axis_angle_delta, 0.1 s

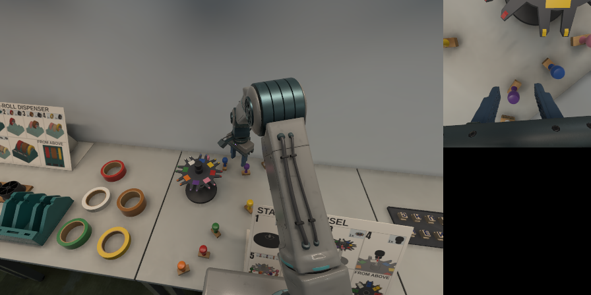R 608 160 130, -1 0 -100, 67 74 0, 50. Base. Camera 4 160 813, 70 8 -71, 12 -99 0

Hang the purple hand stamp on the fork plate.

position: 2.1 -3.1 -2.5; rotation: 0.00 -0.04 1.00 12.9
